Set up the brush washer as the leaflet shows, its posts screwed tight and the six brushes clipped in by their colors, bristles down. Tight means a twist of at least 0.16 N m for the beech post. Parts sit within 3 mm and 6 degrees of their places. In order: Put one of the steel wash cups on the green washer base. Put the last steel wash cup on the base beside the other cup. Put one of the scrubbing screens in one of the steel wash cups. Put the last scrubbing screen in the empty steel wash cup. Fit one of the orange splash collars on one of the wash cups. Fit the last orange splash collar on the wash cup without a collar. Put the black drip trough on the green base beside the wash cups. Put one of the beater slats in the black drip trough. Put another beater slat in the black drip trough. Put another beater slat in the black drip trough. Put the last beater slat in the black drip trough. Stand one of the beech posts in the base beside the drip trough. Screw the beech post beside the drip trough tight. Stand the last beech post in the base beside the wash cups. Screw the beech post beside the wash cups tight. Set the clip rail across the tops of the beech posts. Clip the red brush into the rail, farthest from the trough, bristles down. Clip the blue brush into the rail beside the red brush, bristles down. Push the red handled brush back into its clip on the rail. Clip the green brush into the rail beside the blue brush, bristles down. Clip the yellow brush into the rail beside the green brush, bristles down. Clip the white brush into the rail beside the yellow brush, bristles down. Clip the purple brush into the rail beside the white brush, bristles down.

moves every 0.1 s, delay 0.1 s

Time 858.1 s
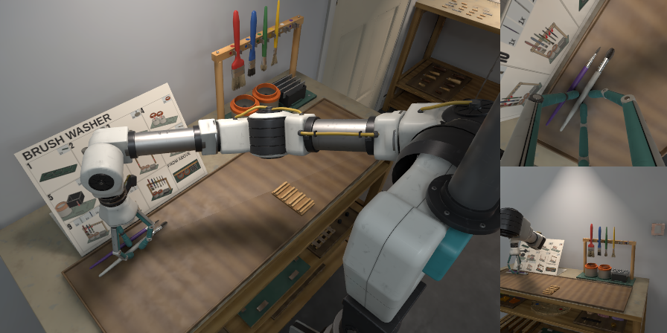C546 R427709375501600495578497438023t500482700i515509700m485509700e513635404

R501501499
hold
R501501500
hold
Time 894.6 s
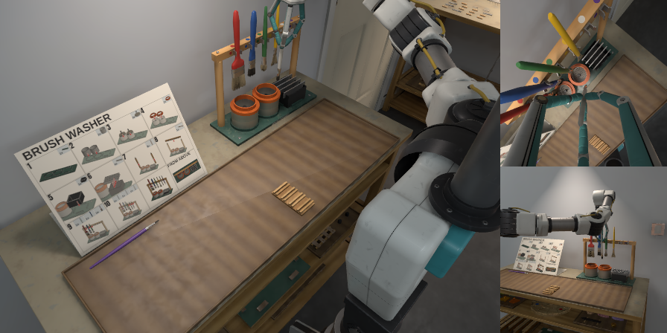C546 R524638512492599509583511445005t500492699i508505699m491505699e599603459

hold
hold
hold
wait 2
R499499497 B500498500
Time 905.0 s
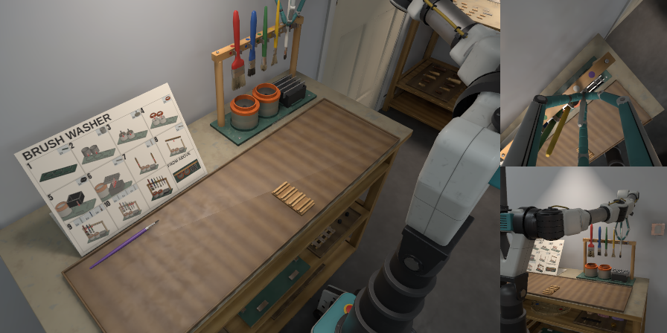C546 R531637547496600499589502454005t500491698i508504699m491504699e601588490

R499498499
hold
hold
R500498498
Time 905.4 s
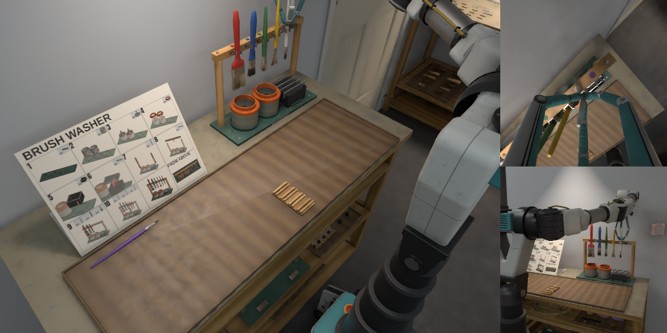C546 R530637547496600498589502454005t500491698i508504699m491505699e601587490

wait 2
R500499498
hold
R500500499
R500499498
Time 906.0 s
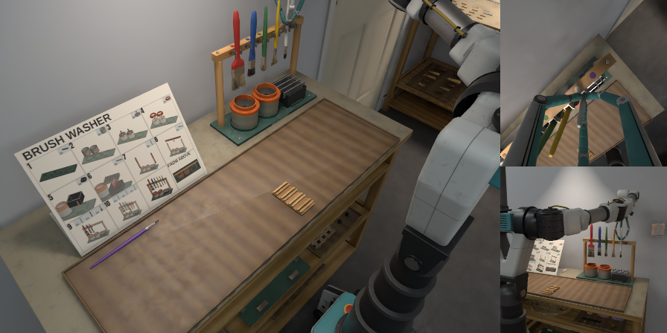C546 R530637547496600499589502454005t500491698i508504699m492505699e600587490

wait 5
R501500498t500505499i490496496m510495496
Rt500503500i492498497m508496497
Rt500502500i494499498m506497498
Ri496499498m505498498
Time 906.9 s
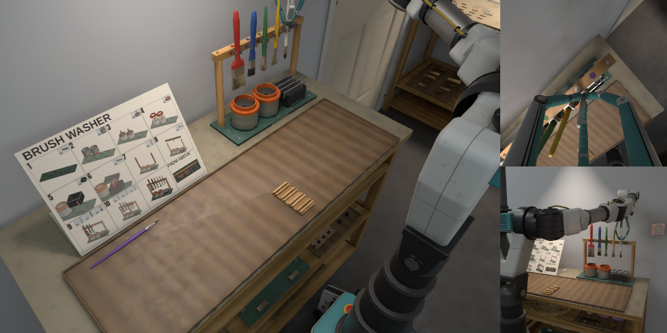C546 R530637547496600499589502454005t500491699i508504699m491505699e600587490

Rt500501500i497499499m504498499
Rm504499499
Ri498500500m503499499
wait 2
Rt500501500i499500500m501499500
Rt500499500i500499500m500499500
Ri501500500m499500500
Rt500498500i502501500m499501500
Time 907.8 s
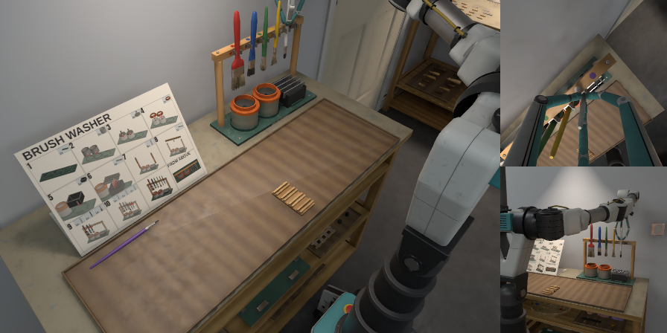C546 R530637547496600499589502454008t500490700i509505699m490505699e600587490

Rt500498500m498502500
Rt500497500i502501500
R500498497t500497500i501501500
Ri501501500
Rt500497500i503502500m498501500
hold
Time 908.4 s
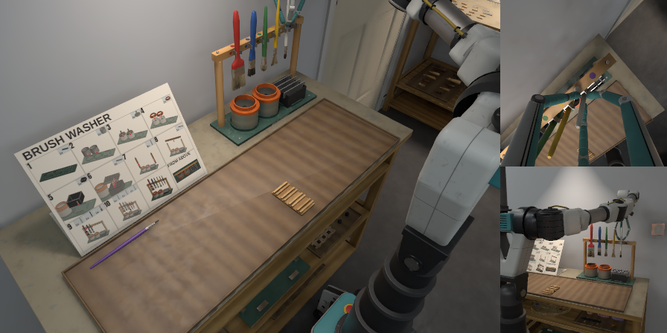C546 R530637547497600499589502454015t500486700i511506699m488507699e600587490

hold
hold
Rt500498500i502501500m498501500
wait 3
Rt500498500i502502500m498502500
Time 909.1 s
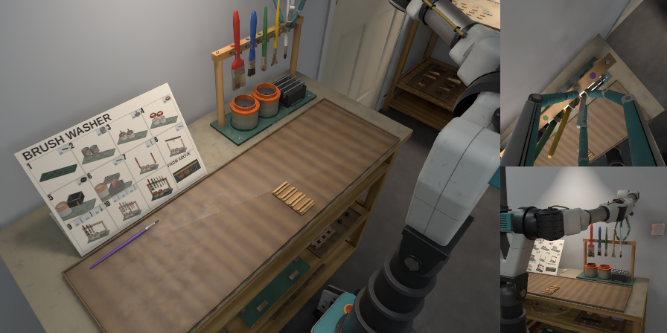C546 R530637547496600499589502454024t500481700i516509699m484509699e600587490

hold
Rt500498500
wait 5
R501499497
hold
hold
hold
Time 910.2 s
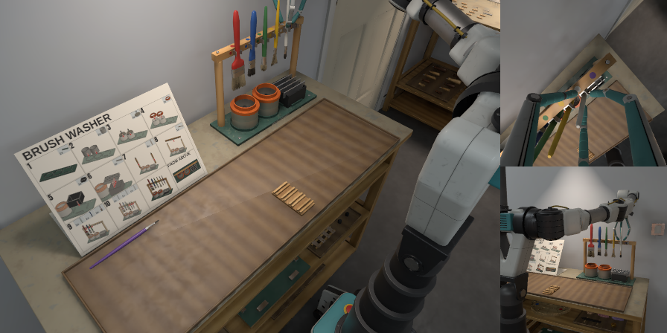C546 R530637547497600499589502454028t500479700i518511699m482511699e601588490

R500498497
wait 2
R500495498t500496500i503502500m497502500
R500491498t500498500i502501500m498501500
R500486497t500493500i506503500m494503500
R500482496500501500500t500498500i502501500m498501500
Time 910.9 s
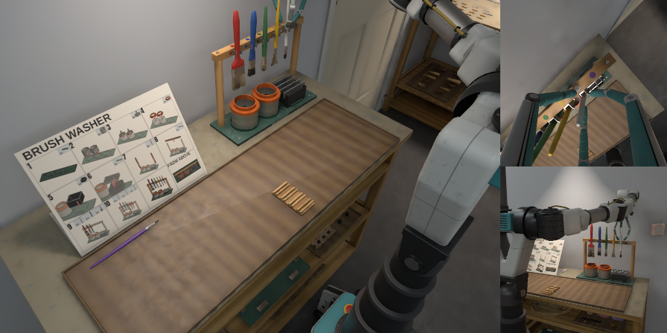C546 R530636547496600499589503454033t500476700i520512699m480512699e600587490

R500481494500502500500t500494500i506503500m494503500
R500481491501504500500
R500482485501505501500
R502484480502505502500
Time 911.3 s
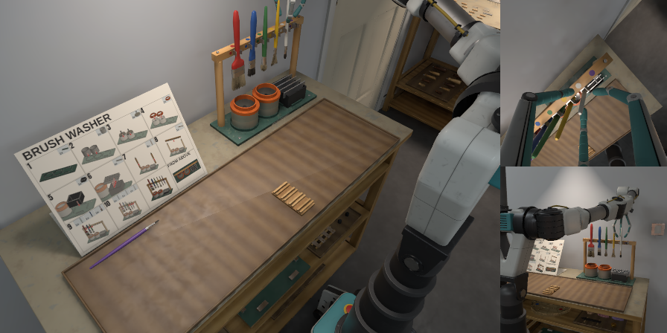C546 R530631546496600499588503452046t500470700i525515700m475515700e600584489

R508486477503505503500
R513489474504504504500
R519491471505503505500
R524493468506501506500t500504500i498499500m503499500
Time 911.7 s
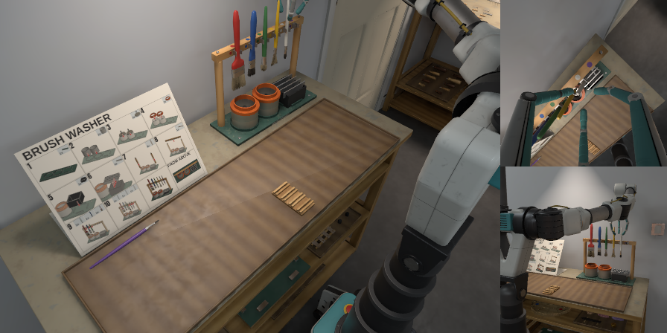C546 R531627540494600502585507448048t500470700i526515700m474515700e608585492

R527495465506499506500t500506500i496498500m504497500e555520508
R527498464506497506500t500508500i493496500m506496500
R523500466505496505500t500506500i491495500m509495500
R519501469505497504500t500506500i496497500m504498500
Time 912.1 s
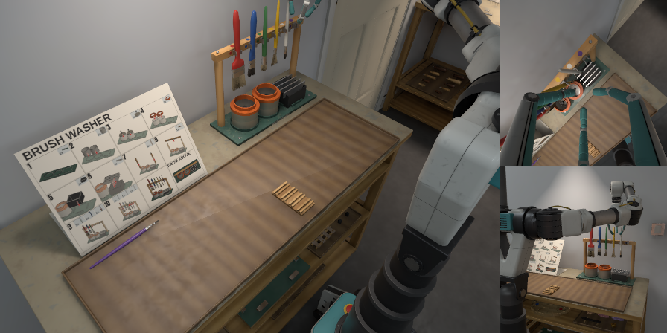C546 R539625531487599510584516448038t500476700i523513700m478513700e626591495

R512501478503498503500i496498500m504498500
Rt500505499i496498499m504498499
Rt500501500i498499500m502499500
hold
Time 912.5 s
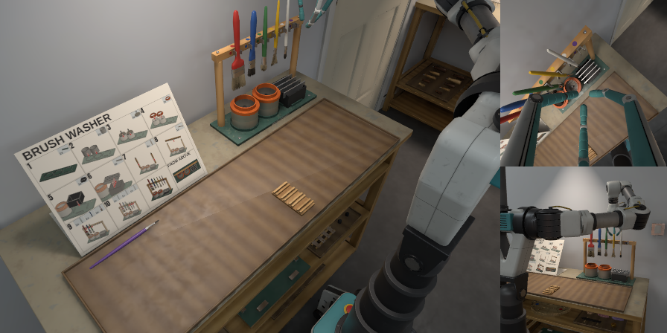C546 R544626524482597514585522452024t500482700i516509699m484509699e636594495

hold
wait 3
R499498499
hold
hold
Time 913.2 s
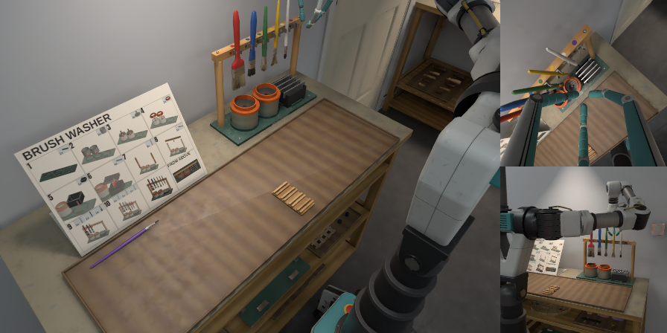C546 R544626524482597514585522452023t500482700i515509699m485509699e636594495

hold
hold
B500503500
B500513500
B500528500
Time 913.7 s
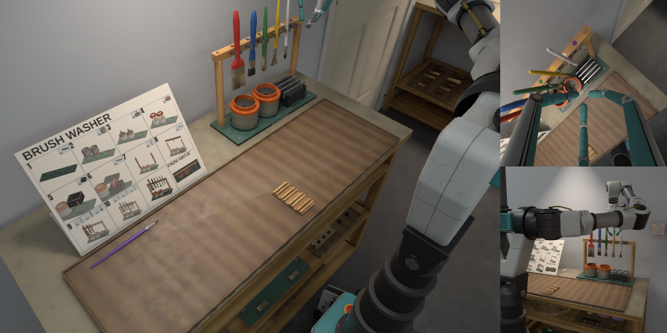C546 R543626524482597514585522452023t500482700i515509699m485509699e635594495

B500543499
B500554499
B500562499
B500564500
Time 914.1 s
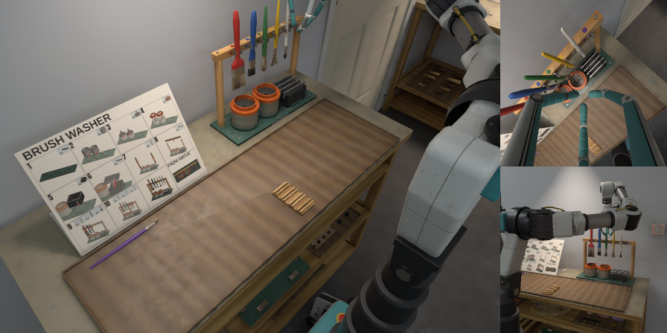C546 R534626514482597513585522451023t500482700i515509699m485509699e624594484

B500562500
B500556500
B500548499
B500536500
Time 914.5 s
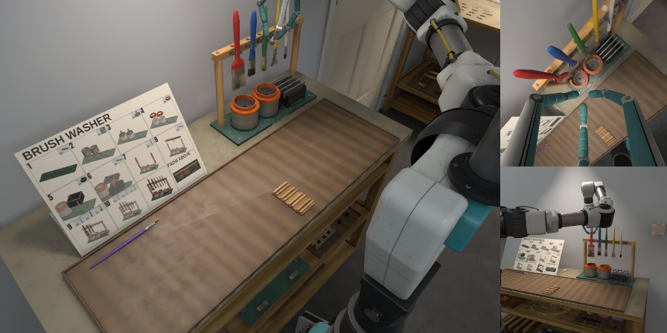C546 R513625494483598514585522452023t500482700i515509699m485509699e606594466

B500521500
hold
hold
hold
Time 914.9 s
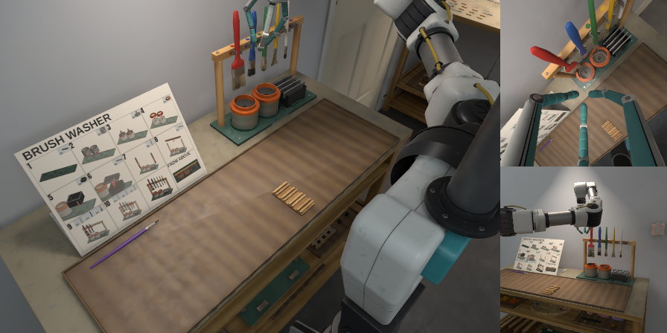C546 R507625487483598514585522452023t500482700i515509699m485509699e601594459

hold
hold
hold
hold
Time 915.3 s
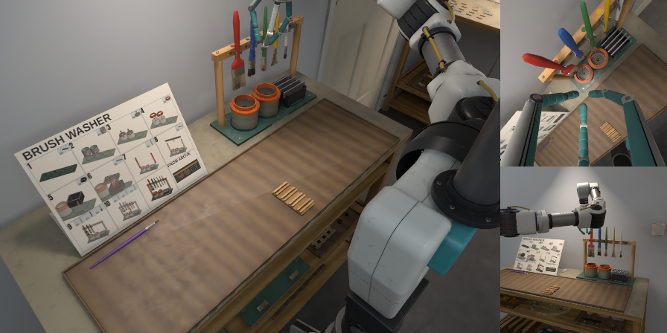C546 R509626489482597513584522451023t500482700i515509699m485509699e601594459

hold
hold
hold
R498500495e498506501
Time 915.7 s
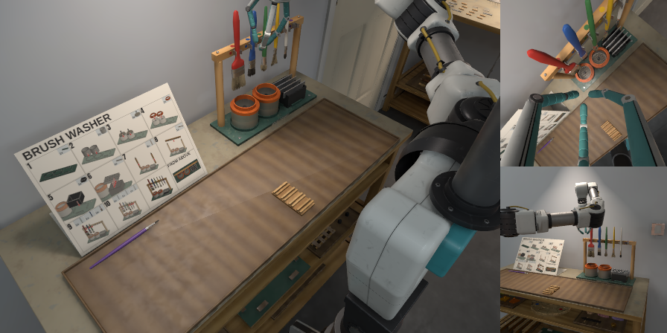C546 R508626488482597514585522452023t500482700i515509699m485509699e600594459

R494502491
R488506486
R482508482
R474515476499500501500
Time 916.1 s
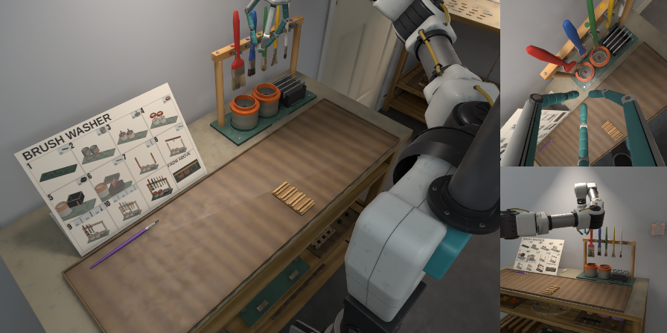C546 R506627486482598514585522451023t500482700i515509699m485509699e599595459

R467522472
R461529468498501501500
R458533465497501500500
R457535463496501499500
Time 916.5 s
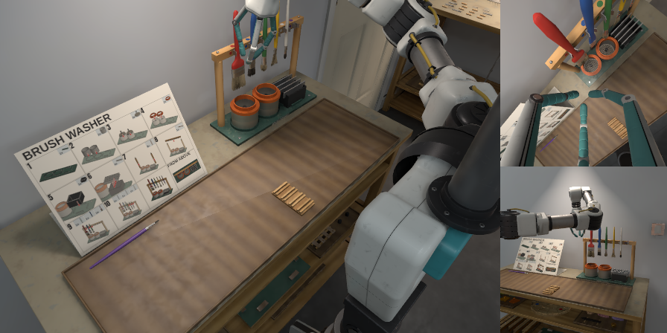C546 R497633479482598513584522451023t500482700i515509699m485509699e593598460

R458534462496501499500
R459533461496501498500
R460532459496502498500
R462532457496502497500
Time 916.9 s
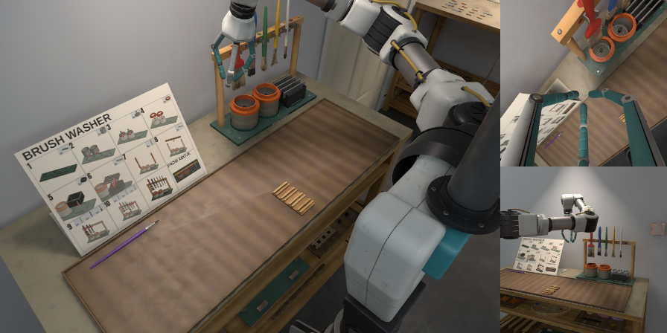C546 R484644467483598509584519449023t500482700i515509699m485509699e581602459

R463531455495502496500
R463532453495502495500
R462532452495503495500
R462530449496503495500
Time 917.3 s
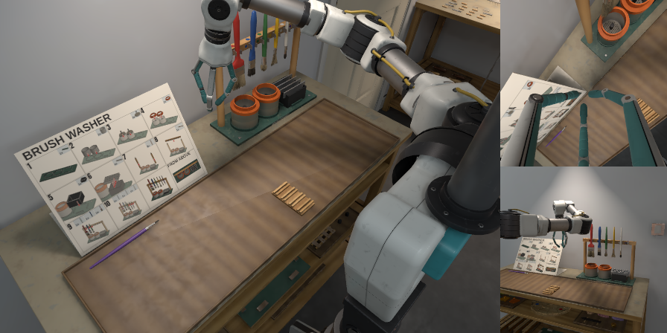C546 R472655453488599504583512446023t500482700i515509699m485509699e567607456

R463529448496503495500
R464527448496503496500
R464526449497503496500
R464526450497503497500
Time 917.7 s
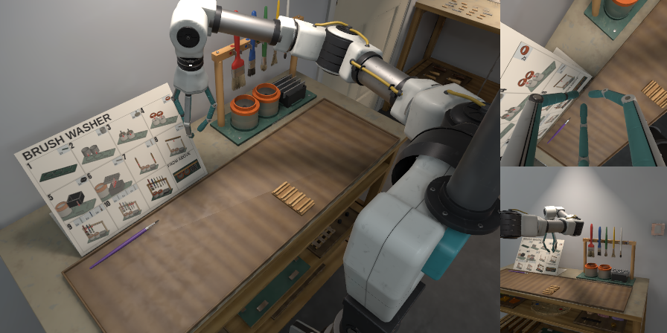C546 R460665437494600499582505443023t500482700i515509699m485509699e552611450

R464526450498503497500
R463528450498503498500
R464530451499503498500
R465531448499503498500
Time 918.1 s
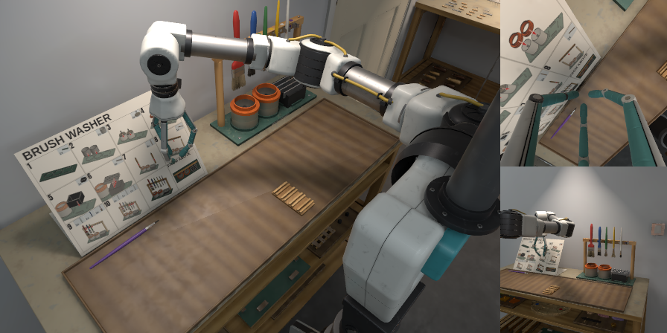C546 R449674421498600497580500440023t500482700i515509699m485509699e538614441

R467530445498503497500
R470529444498504498500
R472531445499504499500
R472532447500504500500
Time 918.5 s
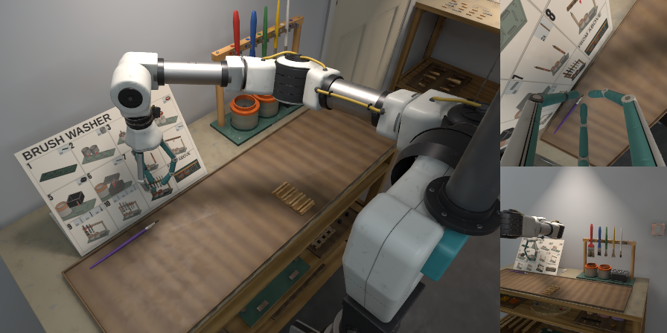C546 R438684404501600494578496437023t500482700i515509699m485509699e525618429

R470532449500504500500
R470530454500504501500
R472529460501504501500
R476526469
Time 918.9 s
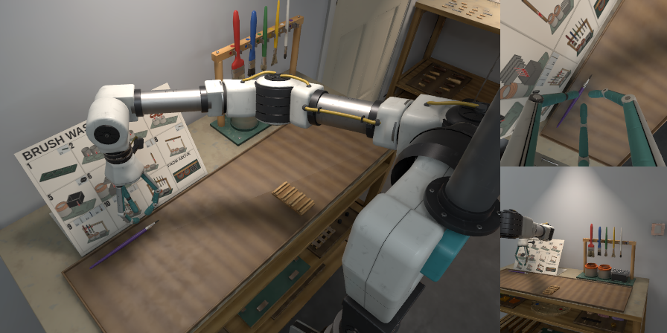C546 R429694388502600494575495434023t500482700i515509699m485509699e515622415

R480521477501502502500
R485517486
R489513493
hold
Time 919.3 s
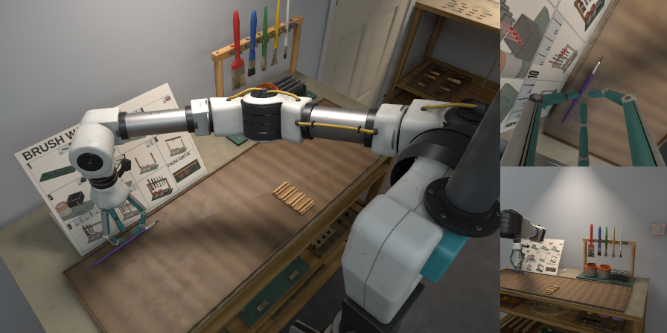C546 R422702379501600495573496432023t500482700i515509699m485509699e509625405

R497503498
hold
hold
hold
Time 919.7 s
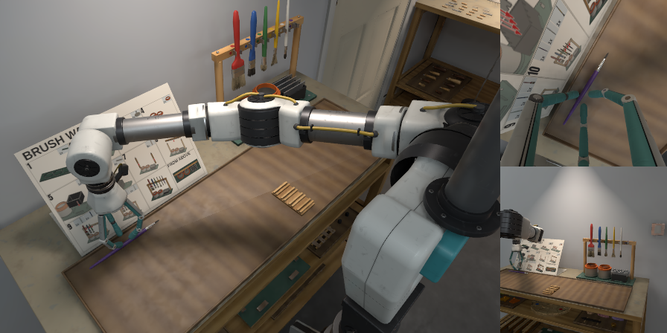C546 R420704379500600495573497432023t500482700i515509699m485509699e508625402

R501500499
R503502500
R504504500500501500500
R504505501
R504506500
R503506500
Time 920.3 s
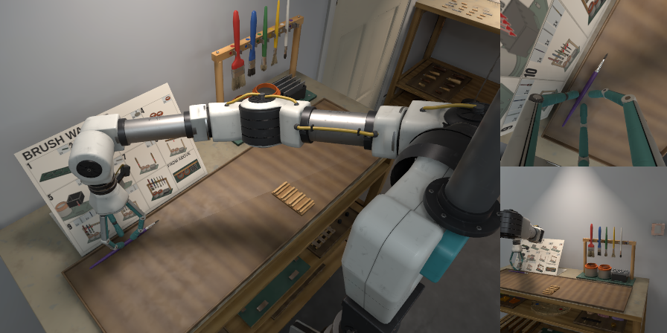C546 R421705379500600495573497431023t500482700i515509699m485509699e509626403

R502507499
R501506499
R500506499
R500505498
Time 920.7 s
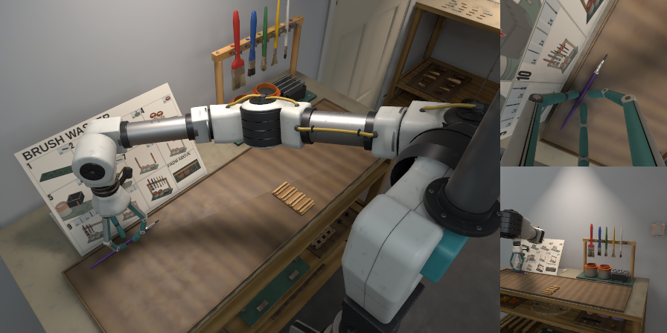C546 R421708380500600495572496431023t500482700i515509699m485509699e509627403

R501504499
hold
R501501499
hold
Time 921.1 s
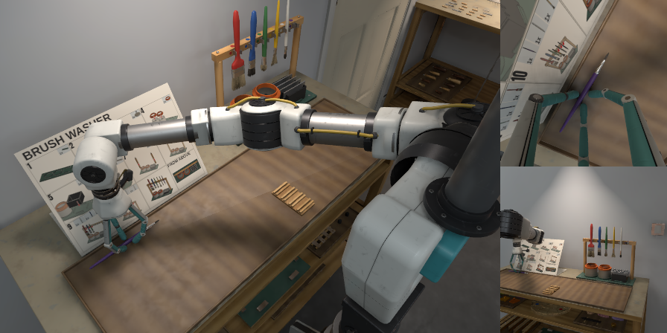C546 R421709379500600495572496431023t500482700i515509699m485509699e509628403

hold
R501500499
R501501499
hold
